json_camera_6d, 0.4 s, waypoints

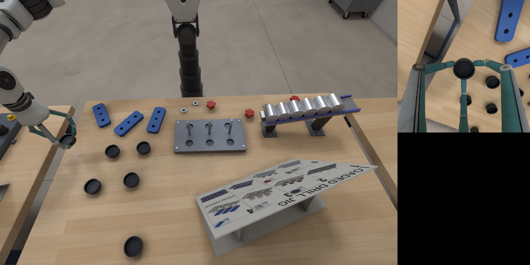R -510 30 695, 3 54 84, 100 -6 0, 50, tips 0 -31 199, 28 17 199, -27 15 199. Base. Camera 679, -3 -54 -84
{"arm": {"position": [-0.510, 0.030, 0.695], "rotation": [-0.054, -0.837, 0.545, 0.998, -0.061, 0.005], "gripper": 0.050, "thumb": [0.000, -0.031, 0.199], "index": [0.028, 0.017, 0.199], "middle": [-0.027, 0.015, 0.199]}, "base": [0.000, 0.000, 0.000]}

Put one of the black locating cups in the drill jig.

{"arm": {"position": [-0.510, 0.030, 0.694], "rotation": [-0.054, -0.837, 0.544, 0.998, -0.062, 0.003], "gripper": 0.035, "thumb": [0.000, -0.016, 0.196], "index": [0.008, 0.003, 0.193], "middle": [-0.008, 0.005, 0.193]}, "base": [0.035, -0.016, 0.112]}
